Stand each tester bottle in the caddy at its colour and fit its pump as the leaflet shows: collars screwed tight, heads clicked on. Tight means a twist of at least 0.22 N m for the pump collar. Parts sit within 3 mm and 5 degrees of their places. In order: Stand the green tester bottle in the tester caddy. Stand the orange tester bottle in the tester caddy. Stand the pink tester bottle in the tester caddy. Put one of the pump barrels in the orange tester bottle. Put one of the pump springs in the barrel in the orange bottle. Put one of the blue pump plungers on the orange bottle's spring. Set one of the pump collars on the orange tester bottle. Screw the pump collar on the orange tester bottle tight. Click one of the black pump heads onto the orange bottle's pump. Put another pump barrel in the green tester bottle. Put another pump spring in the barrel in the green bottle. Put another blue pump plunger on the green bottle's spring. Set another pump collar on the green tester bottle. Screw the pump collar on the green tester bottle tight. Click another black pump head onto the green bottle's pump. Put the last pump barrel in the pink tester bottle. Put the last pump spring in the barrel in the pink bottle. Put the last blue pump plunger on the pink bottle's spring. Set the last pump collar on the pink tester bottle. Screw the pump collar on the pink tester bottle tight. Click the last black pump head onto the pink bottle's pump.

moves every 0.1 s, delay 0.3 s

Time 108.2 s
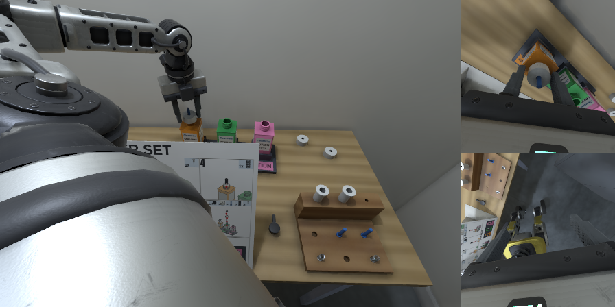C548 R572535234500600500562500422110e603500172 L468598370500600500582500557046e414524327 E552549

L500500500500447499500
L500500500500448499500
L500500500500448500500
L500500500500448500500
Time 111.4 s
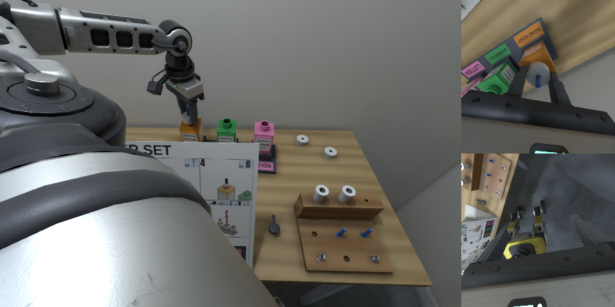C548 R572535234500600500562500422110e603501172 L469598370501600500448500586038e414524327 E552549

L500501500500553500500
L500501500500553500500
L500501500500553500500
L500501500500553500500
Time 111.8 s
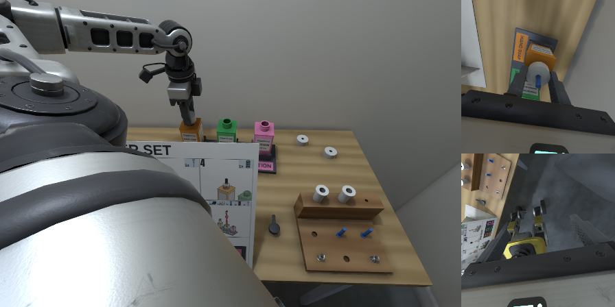C548 R572535234500600500562500422110e603501172 L469599370500600500526500596038e414524327 E552549

L500501501500553501500e499503500
L500501501500552501500
L499501500500552500500
L499501500500553500500
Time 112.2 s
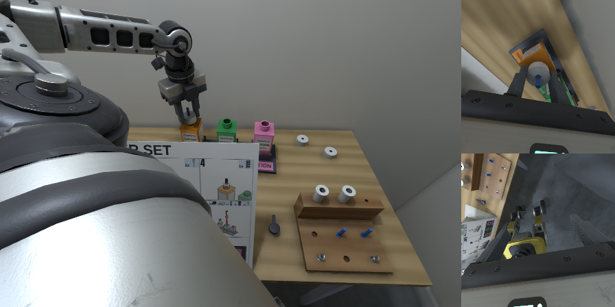C548 R572535234500600500562500422110e603501172 L469599370500600500583500556038e414523327 E552549

L500501500500551501500
L500501500500542501500
L499500500500530500500
L499500500500516500500
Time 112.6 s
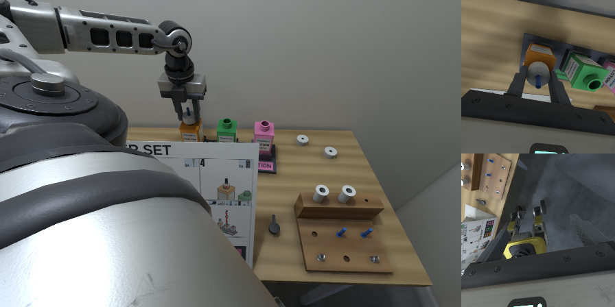C548 R572535234500600500562500422110e603500172 L469599370501600500595500470038e414524327 E552549

hold
hold
L500500500500499501514
L500500500500496501508
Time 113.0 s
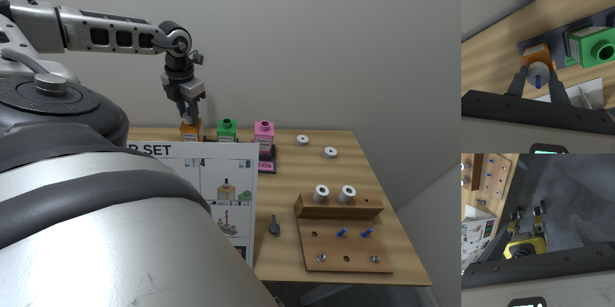C548 R572535234500600500562500422110e603500172 L468599370501600500578500437038e414523327 E552549

L500500500500485500500
L500500500500473500500
L500500500500461500500e498503499
L500500500500452500500
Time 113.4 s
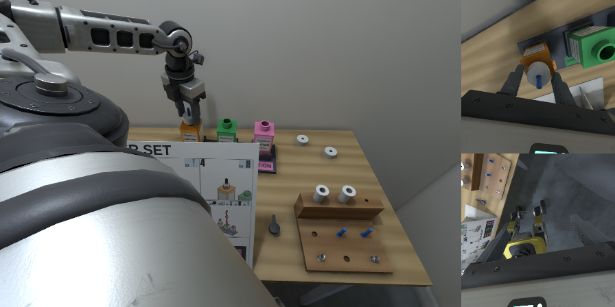C548 R572535234500600500562500422110e603500172 L468599370500600500581500442046e414523327 E552549

L500500500500448500500
L500501500500448500500
L500500500500448499500
L500500500500448499500
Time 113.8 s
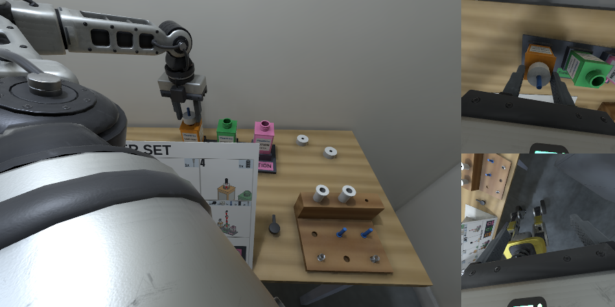C548 R572535234500600500562500422110e603500172 L468599370500600500600500501046e414524327 E552549

L500500500500448500500
L500500500500448500500
L500500500500447500500e499503500
L500500500500447500500
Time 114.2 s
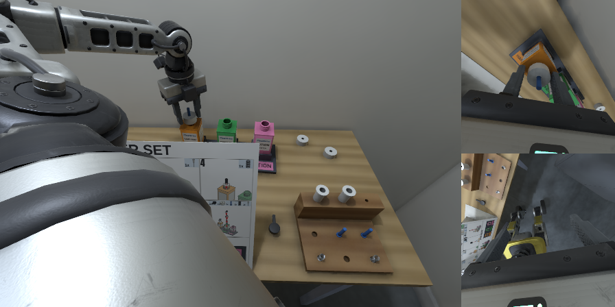C548 R572535234500600500562500422110e603500172 L468599370500600500569500572046e414523327 E552549

L501500500500448500500
L500500500500448500500
L500500500500448499500
L500500500500448499500
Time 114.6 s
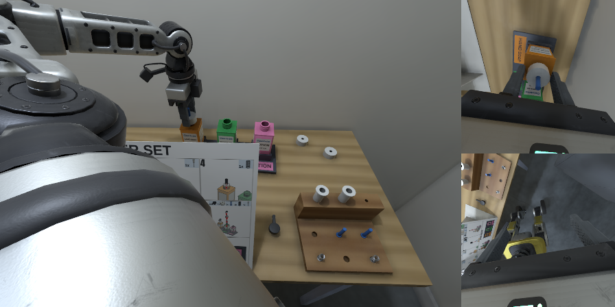C548 R572535234500600500562500422110e603501172 L468599370500600500506500600046e414524327 E552549

L500500500500448500500
L500500500500448500500
L500500500500448500500e499504500
L500500500500447500500
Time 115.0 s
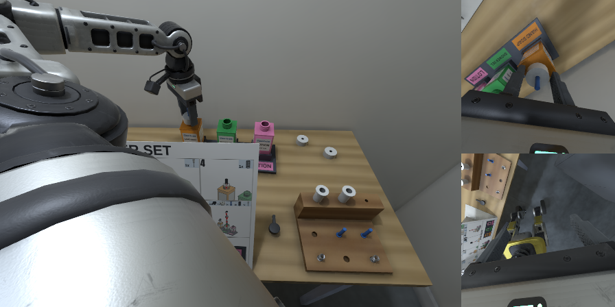C548 R572535234500600500562500422110e603501172 L468599370501600500433500574046e414524327 E552549

L501500500500447500500
L500501500500448500500
L500500500500448500500
L500499500500450500500
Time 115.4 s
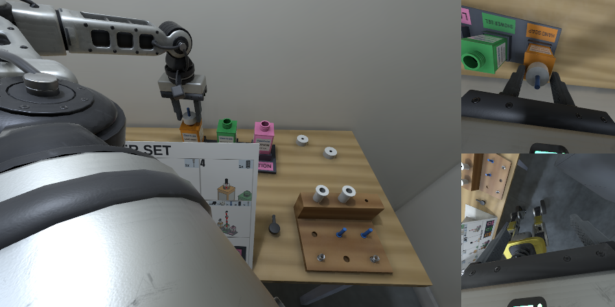C548 R572535234500600500562500422110e603501172 L468599370500600500400500493046e414524327 E552549

L500500500500459500500
L500500500500470500486
L500500500500483500500
L500500500500495500500
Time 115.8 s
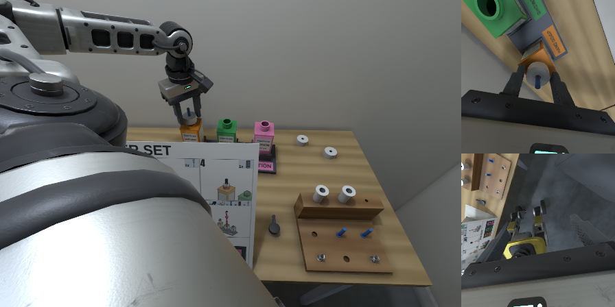C548 R572535234500600500562500422110e603501172 L468599370500600501432500426046e414524327 E552549

L499500500500512500500
L499500500500527500492
L500500500500540500500
L500501500500548500500
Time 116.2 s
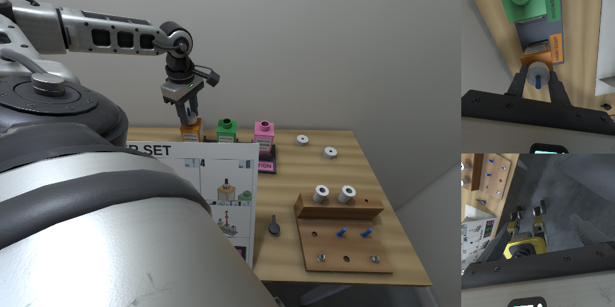C548 R572535234500600500562500422110e603501172 L468599370500600501447501415038e414524327 E552549

L500501500500552501500e499504500
L499500500500553501500
L499500500500553501500
L499500500500552501500
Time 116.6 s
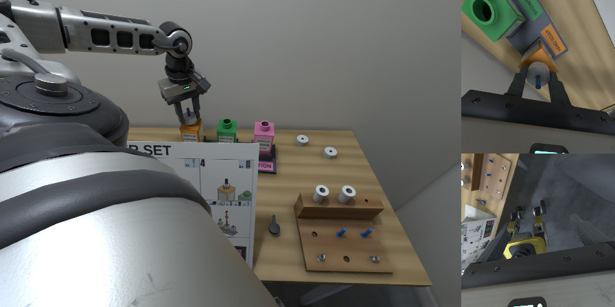C548 R572535234500600500562500422110e603501172 L468599371501600501407501463038e414524327 E552549

L499500499500553501500
L499500500500553501500
L499501500500553501500
L499501500500553501500
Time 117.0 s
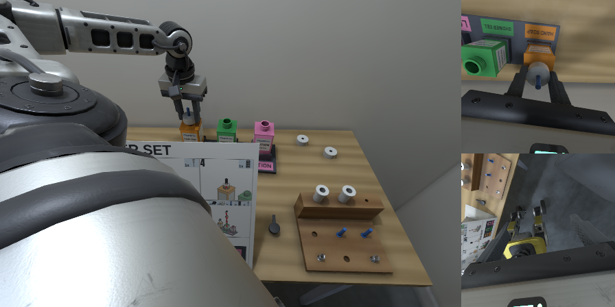C548 R572535234500600500562500422110e603500172 L469599371501600501409500541038e414524327 E552549

L499501500500553501500
L499501500500553501500
L500501500500552500500e499503500
L500501500500552500500
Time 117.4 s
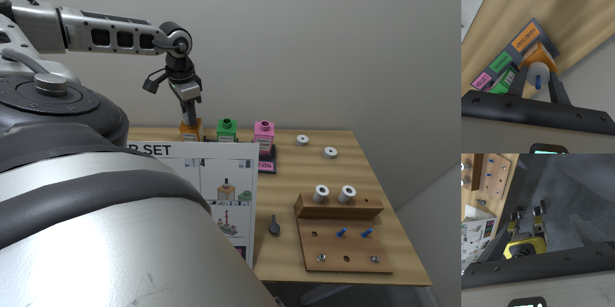C548 R572535234500600500562500422110e603500172 L468599370500600500467500594038e414523328 E552549

L500501501501553500500
L500501500501553500500
L500501500500553500500
L500501501500553501500
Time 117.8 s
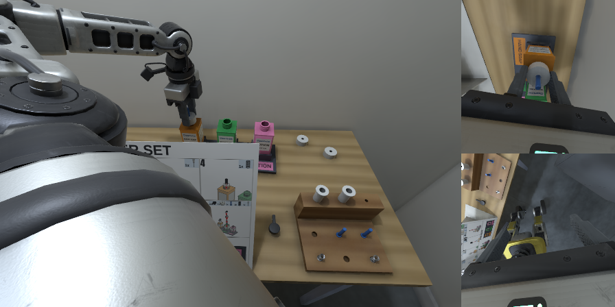C548 R572535234500600500562500422110e603501172 L469600370500600500545500589038e414524328 E552549

L500501500500553501500
L499501500500553500500e499504500
L499501500500553500500
L499501500500551501500
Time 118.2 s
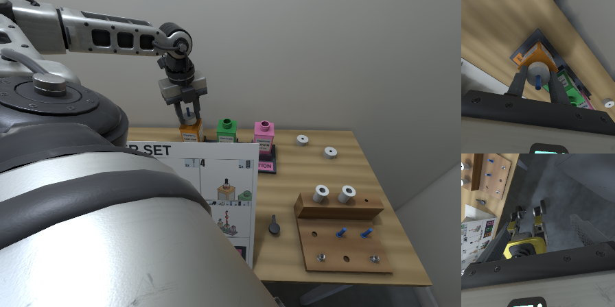C548 R572535234500600500562500422110e603501172 L469600370500600500596500529038e414524328 E552549

L500501500500541501500
L500501500500530501500
L499501500500516501500
L499501500500505500500
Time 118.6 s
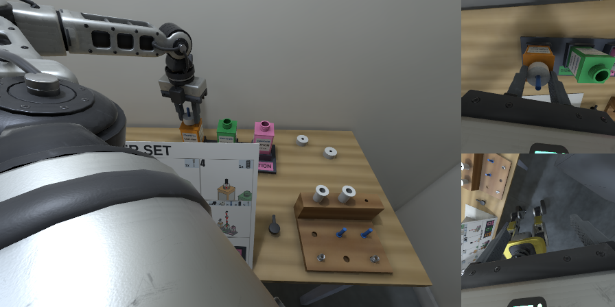C548 R572535234500600500562500422110e603501172 L469600370501600501592500461038e414524327 E552549

hold
hold
L500501501500500501514
L500501501500500501508
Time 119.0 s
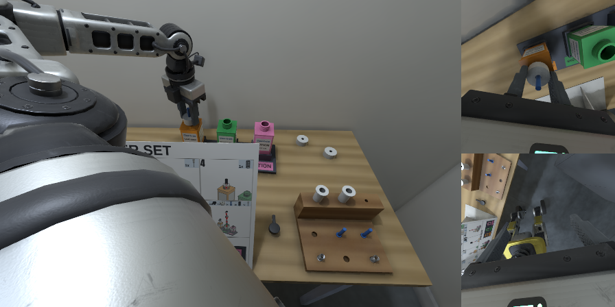C548 R572535234500600500562500422110e603501172 L468600370501600501578500437038e414524327 E552549

L500500500500498500500
L500499500500487500500
L500499500500473500500
L500500500500461500500
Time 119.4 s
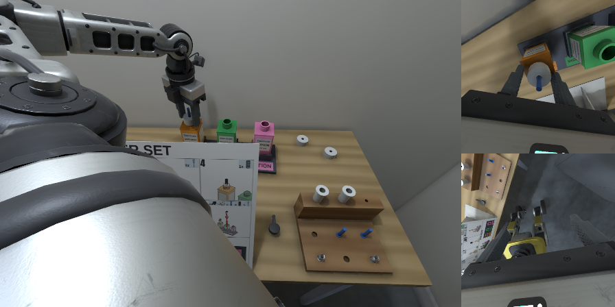C548 R572535234500600500562500422110e603501172 L468600370500600501578500437046e414524328 E552549

L500500500500453499500
L501500500500450499500
L501500500500449500500
L500500500500448500500
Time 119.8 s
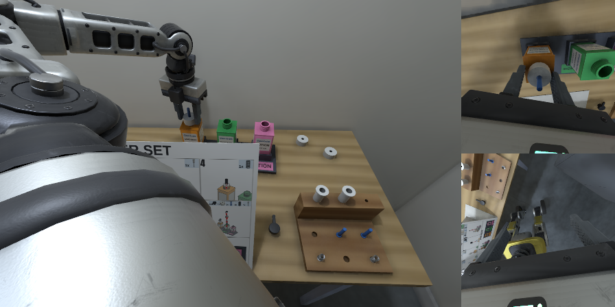C548 R572535234500600500562500422110e603501172 L468600370500600501595501470046e414524328 E552549

L500500500500448500500e498503499
L500500499500448499500
L500500500500449499500
L500500500500449500500
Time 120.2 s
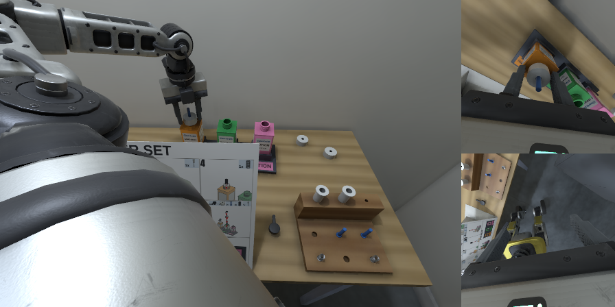C548 R572535234500600500562500422110e603501172 L468600371500600501584500554046e414524328 E552549

L500500500500448500500
L500500500500448500500
L500500500500449500500
L500500500500449499500
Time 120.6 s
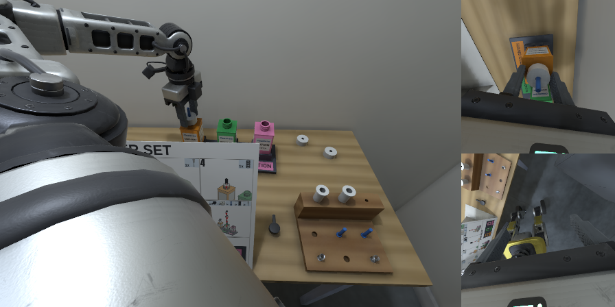C548 R572535234500600500562500422110e603500172 L468600370500600501521500598046e414524328 E552549

L500500500500449499500
L500500500500448500500e499503500
L500500500500448500500
L500500500500449500500
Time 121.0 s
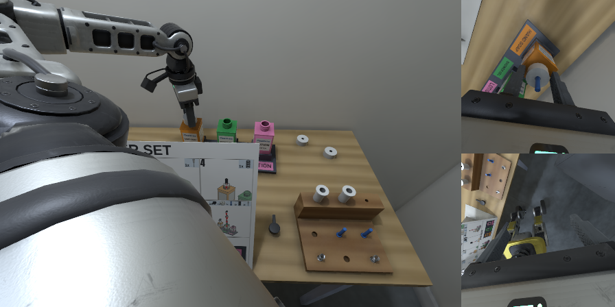C548 R572535234500600500562500422110e603500172 L468600370500600500446500584046e414523327 E552549

L500500500500449500500
L500500500500448500500
L500500500500448500500
L500500500500449500500
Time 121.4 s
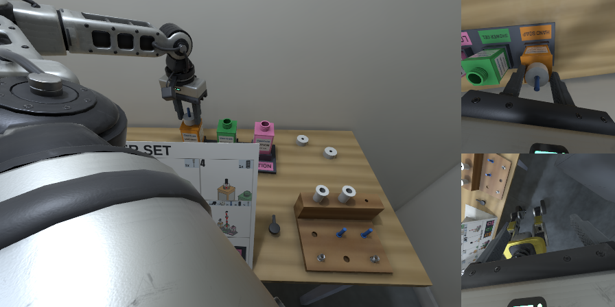C548 R572535234500600500562500422110e603501172 L468600370500600500402500521046e414524328 E552549

L500500500500451500500
L500500500500459499500
L500500500500471499500e498504499
L500500500500485500500
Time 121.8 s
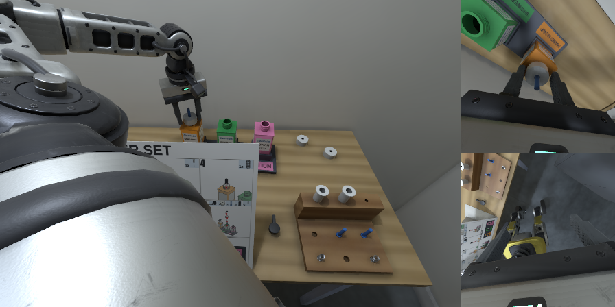C548 R572535234500600500562500422110e603501172 L468600370500600500411500454046e414524328 E552549

hold
hold
L500500500500500500486
hold
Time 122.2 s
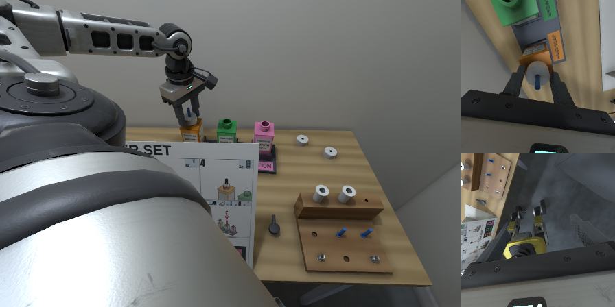C548 R572535234500600500562500422110e603501172 L468600370501600501441501419046e414525327 E552549

hold
hold
L500500500500502500493
L500500500500513500500
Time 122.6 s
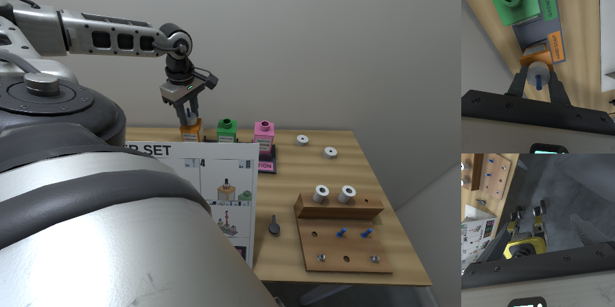C548 R572535234500600500562500422110e603501172 L468600370500600501441501419038e414524327 E552549

L500500500500526500500
L500500500500538501500
L500500500500547501500
L500500499500550500500
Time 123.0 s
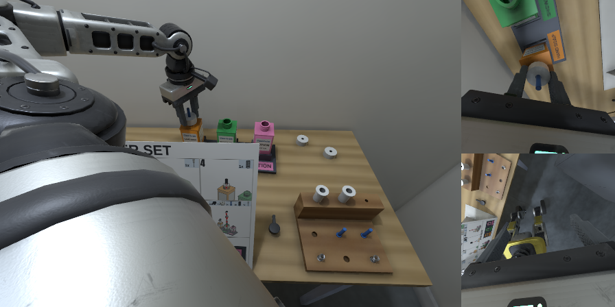C548 R572535234500600500562500422110e603501172 L468600370501600501431501428038e414524327 E552549

L499500499500551500500
L499500499500551501500
L499501500500551501500
L499501500500551501500
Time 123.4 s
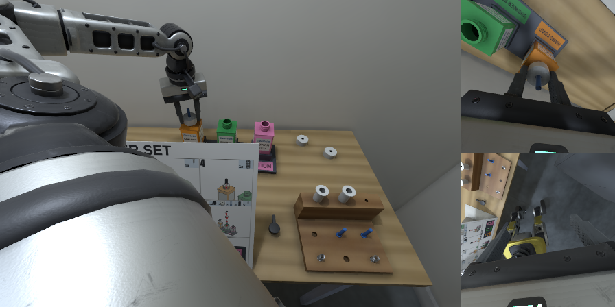C548 R572535234500600500562500422110e603501172 L469600370501600501402501480038e414524327 E552549

L499501500500551501500
L499501500500551501500e499504500
L499501500500551501500
L500501500500551501500
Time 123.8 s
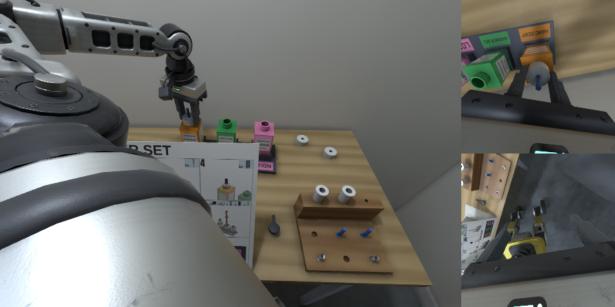C548 R572535234500600500562500422110e603501172 L469600370501600500422500563038e414523328 E552549

L500501500500551500500
L499501500500551500500
L499501500500551500500
L500501500500551501500
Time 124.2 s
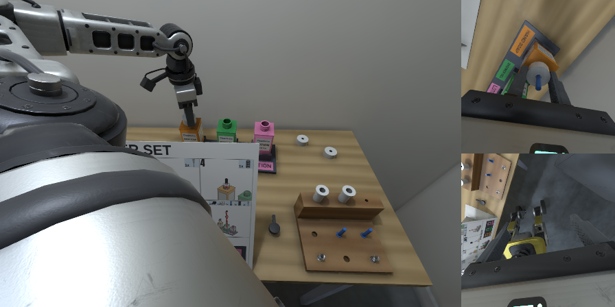C548 R572535234500600500562500422110e603501172 L469600370500600500479500598038e414524328 E552549

L500501500500549501500
L499501500500544501500
L499500500500538500500
L499500500500529500500
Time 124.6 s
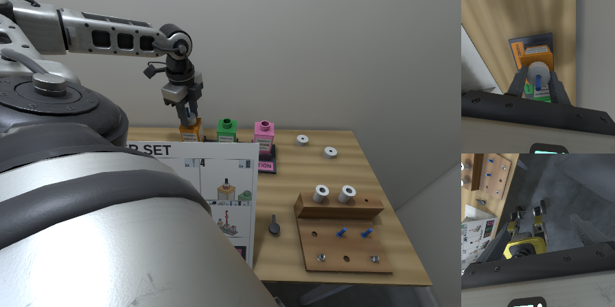C548 R572535234500600500562500422110e603500172 L469600370500600501562499579038e414524328 E552549

L499500500500522501500
L500500500500519501500e500505501
L499500501499519501500
L499500501499519501500
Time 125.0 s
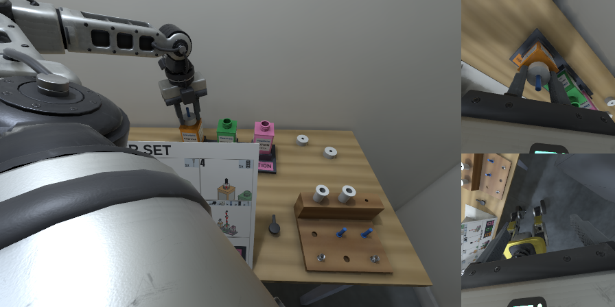C548 R572535234500600500562500422110e603500172 L469600370501600501591499541038e414523327 E552549

L500501500500518501500
L500501500501518501500
L499501500500519501500
L500500500500500500500
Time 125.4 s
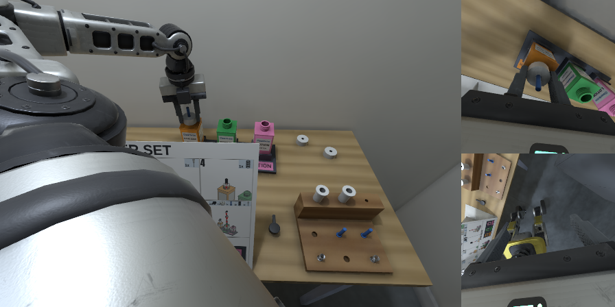C548 R572535234500600500562500422110e603500172 L469600371501600500599499513038e414524327 E552549

hold
hold
hold
hold
